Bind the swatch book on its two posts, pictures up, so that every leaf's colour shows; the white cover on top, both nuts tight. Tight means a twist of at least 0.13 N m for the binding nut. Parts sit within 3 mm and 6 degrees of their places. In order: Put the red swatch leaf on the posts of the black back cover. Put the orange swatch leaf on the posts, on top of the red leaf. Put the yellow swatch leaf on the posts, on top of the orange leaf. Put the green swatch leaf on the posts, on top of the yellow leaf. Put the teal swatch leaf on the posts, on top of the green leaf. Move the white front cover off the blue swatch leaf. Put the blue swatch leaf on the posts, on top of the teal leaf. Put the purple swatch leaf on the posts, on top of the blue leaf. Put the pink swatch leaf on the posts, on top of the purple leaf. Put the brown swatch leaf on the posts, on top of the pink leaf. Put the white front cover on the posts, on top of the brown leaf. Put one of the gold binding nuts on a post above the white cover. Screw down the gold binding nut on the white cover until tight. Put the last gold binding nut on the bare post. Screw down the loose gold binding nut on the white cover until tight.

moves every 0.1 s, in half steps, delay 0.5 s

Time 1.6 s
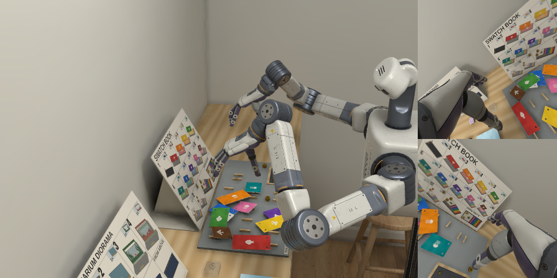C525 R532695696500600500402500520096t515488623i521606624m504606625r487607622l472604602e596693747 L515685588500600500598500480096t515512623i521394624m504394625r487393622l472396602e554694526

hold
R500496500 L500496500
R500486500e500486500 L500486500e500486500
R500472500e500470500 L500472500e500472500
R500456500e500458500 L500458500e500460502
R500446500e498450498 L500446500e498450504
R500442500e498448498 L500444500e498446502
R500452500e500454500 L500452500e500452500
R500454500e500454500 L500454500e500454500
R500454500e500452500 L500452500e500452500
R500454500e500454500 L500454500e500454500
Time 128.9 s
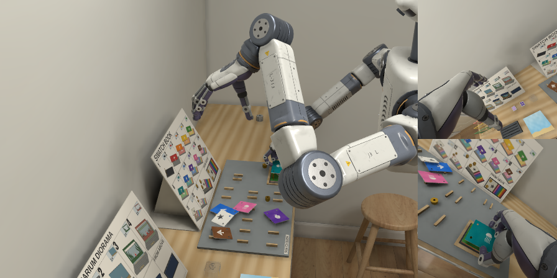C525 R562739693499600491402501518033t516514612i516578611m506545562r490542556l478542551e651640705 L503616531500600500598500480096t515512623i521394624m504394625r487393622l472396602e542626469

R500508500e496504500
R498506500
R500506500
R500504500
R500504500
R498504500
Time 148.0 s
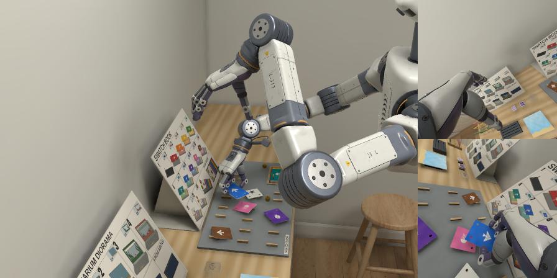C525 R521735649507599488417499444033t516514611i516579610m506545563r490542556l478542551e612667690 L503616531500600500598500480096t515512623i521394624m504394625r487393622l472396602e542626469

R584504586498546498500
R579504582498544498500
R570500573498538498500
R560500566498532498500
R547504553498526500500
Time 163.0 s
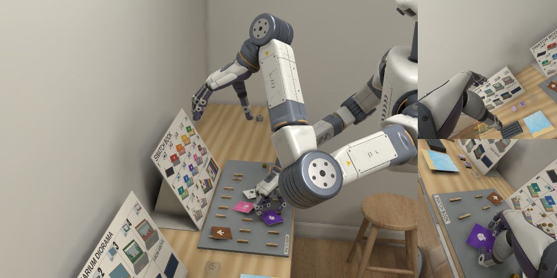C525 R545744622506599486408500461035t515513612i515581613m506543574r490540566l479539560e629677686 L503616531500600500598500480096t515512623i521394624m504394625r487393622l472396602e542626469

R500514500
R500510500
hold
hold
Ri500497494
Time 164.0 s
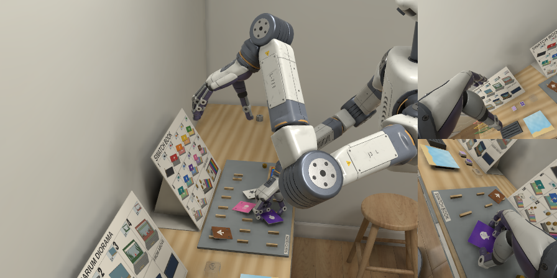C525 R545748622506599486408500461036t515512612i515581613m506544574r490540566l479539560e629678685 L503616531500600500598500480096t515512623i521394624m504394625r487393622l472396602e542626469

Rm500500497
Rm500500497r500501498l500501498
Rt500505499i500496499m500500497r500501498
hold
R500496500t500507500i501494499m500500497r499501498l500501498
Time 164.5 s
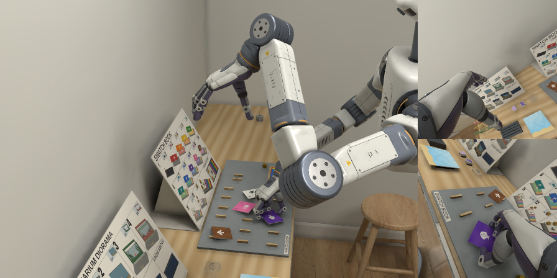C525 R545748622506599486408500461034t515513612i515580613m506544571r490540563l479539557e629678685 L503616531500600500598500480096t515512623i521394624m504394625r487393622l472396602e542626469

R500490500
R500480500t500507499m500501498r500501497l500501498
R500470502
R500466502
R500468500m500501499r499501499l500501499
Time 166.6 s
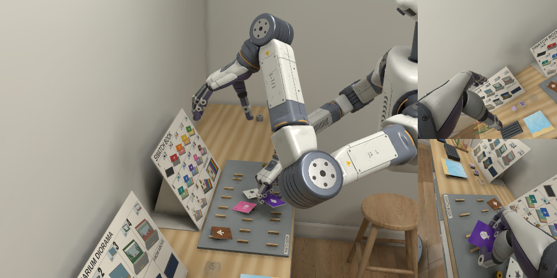C525 R547735629505599490420498440033t515514611i516579612m506545563r489542557l478542552e628665695 L503616531500600500598500480096t515512623i521394624m504394625r487393622l472396602e542626469

R515498556506440505500
R516500562508432505500
R516500570510424503500
R519500576512418501500
R523500580512412501500
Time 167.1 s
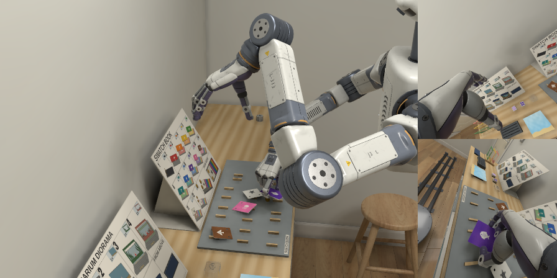C525 R550735640503600495450498414033t515514611i516579612m506545563r489542557l478542552e626659698 L503616531500600500598500480096t515512623i521394624m504394625r487393622l472396602e542626469

R522502582514410499500t502507499i500494499m500500499r500501499l500500499
R522504584514410495500
R520504582517410494500e456486496
R519502580517412492500
R519500578519416492500
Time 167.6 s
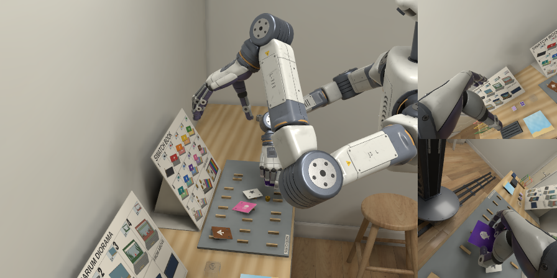C525 R554735657500600504509504400033t515514611i516579612m506545563r489542557l478542552e620658698 L503616531500600500598500480096t515512623i521394624m504394625r487393622l472396602e542626469

R517500574517422490500
R516502562515434491500
R511504549513448493500
R507508535511464495500
R502512522507476495500t499507499
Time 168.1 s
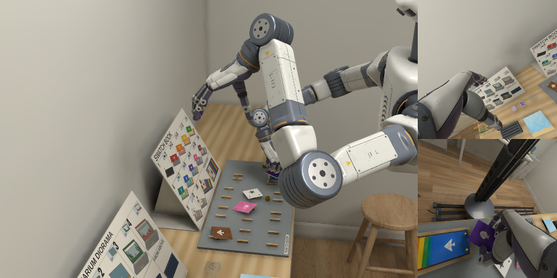C525 R559735678496599513575512435034t517514611i515579612m506545562r490543556l478542551e612655697 L503616531500600500598500480096t515512623i521394624m504394625r487393622l472396602e542626469

R501520510504488496500
R500522502
R500520500
R500514500
hold
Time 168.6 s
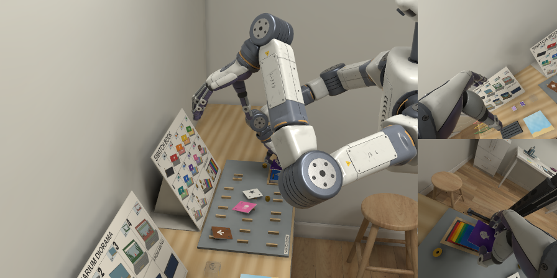C525 R562736691494598521596511476034t517514611i515579612m506545562r490543556l478542551e610654697 L503616531500600500598500480096t515512623i521394624m504394625r487393622l472396602e542626469

hold
hold
R500502498502498502500
R500504498504498504500
R502506498
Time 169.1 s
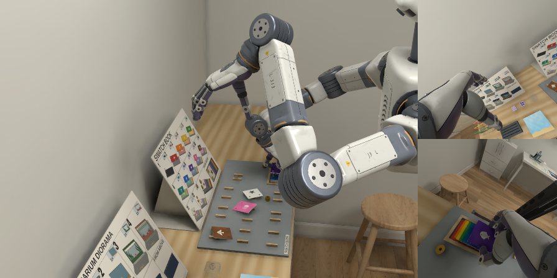C525 R562740692495597522597510479033t515514611i515579612m506545562r490543556l478542551e609656696 L503616531500600500598500480096t515512623i521394624m504394625r487393622l472396602e542626469

R502506500502500502500
R500506500
hold
R500502500
R500502500
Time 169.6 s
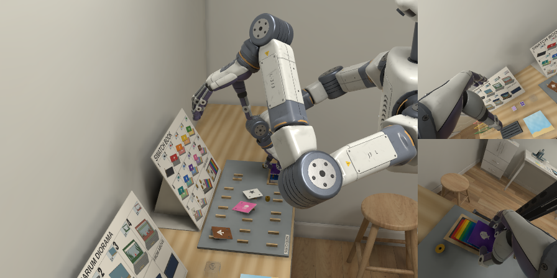C525 R562741691492597523597512480033t515514611i515579612m506545562r490543556l478542551e609656696 L503616531500600500598500480096t515512623i521394624m504394625r487393622l472396602e542626469

R500502500
R500504500
hold
R500504498
R500502500
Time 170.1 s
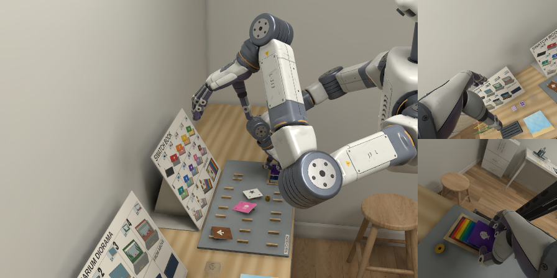C525 R562742691492597524597513480033t515514611i515579612m506545562r490543556l478542551e610656696 L503616531500600500598500480096t515512623i521394624m504394625r487393622l472396602e542626469

R500504502
R500504500
R500504498
hold
hold
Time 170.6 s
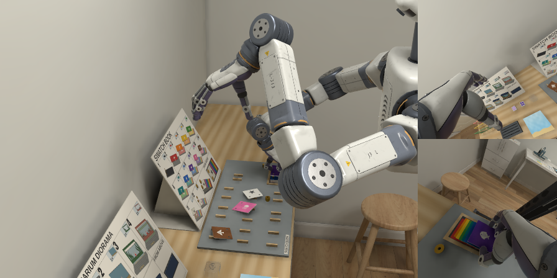C525 R562743691492597523597513480033t515514611i515579612m506545562r490543556l478542551e609657695 L503616531500600500598500480096t515512623i521394624m504394625r487393622l472396602e542626469

hold
R500506500498500500500
R498512500496500500500
R498516500494500499500
R500514500494500499500
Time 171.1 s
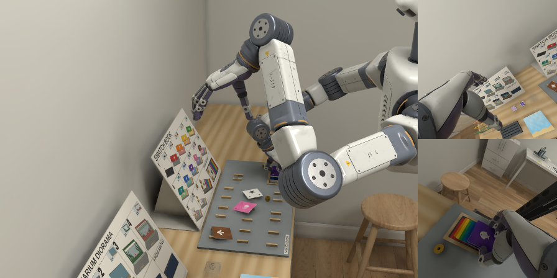C525 R562743691492597523597513480033t515514611i515579612m506545562r490543556l478542551e609657695 L503616531500600500598500480096t515512623i521394624m504394625r487393622l472396602e542626469

R502512502
R500508502496500500500t500505499i500496500
R500504500t500501500i500500501m500499502r500499501l501499501
Rt500496504i500505505m500499503r500499503l501499503
Rt500495506i500505506m500499504r500499503l501499503
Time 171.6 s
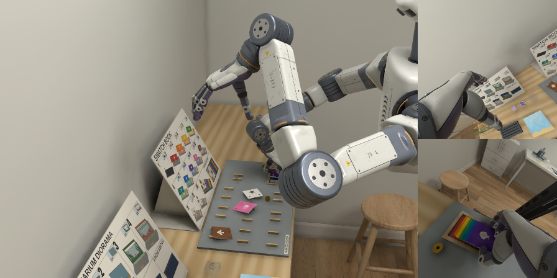C525 R562746691492598520597512480033t515514611i515579612m506545562r490543556l478542551e609658694 L503616531500600500598500480096t515512623i521394624m504394625r487393622l472396602e542626469

Ri500505505m500499504r500499504l501499503
Rm500499504r500499503l501499503
R500500502t500498502m500500503
R500490502i500502501
R500476500t500501497i500499495m500500505r500499505l501499504
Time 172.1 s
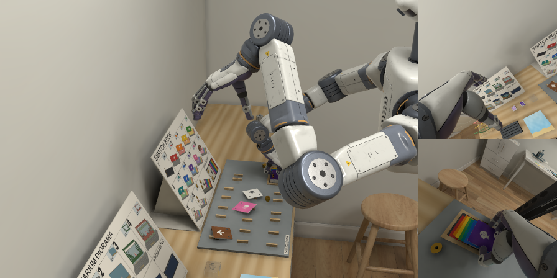C525 R562747691492598518597511480036t515512614i515582616m506544565r490542558l478541553e609658694 L503616531500600500598500480096t515512623i521394624m504394625r487393622l472396602e542626469

R496452496500504500500t500502498i500499500
R493438489498510500500t500505498i500496500m500500502r500500502l501500501
R482448476494524499500t500500499i499500500m500500501r500500501l501500501
R471470463492542499500t500502500i500496498r500500499l501500500
R459488446488562497500t500505499i501494497m500500497r500500498l500500498e468512481
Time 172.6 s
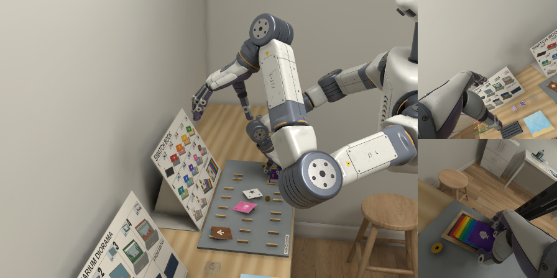C525 R562745691493598518597511480039t515510617i515584618m506544570r490541562l478540557e609658695 L503616531500600500598500480096t515512623i521394624m504394625r487393622l472396602e542626469

R448496435486576495500t500507500i501493498m500500497r500500497l501500497e464518475
R443498426486584495500t500498499i500504500m500500501r500500502l500500501e466522473
R443498424489586493500t500498500i500503500m500500502r500500502l500500502
R445500425493588491500t499495497i499505498m500500503r500500503
R445502425495588487500t500499499i500500499m500500501r500500501
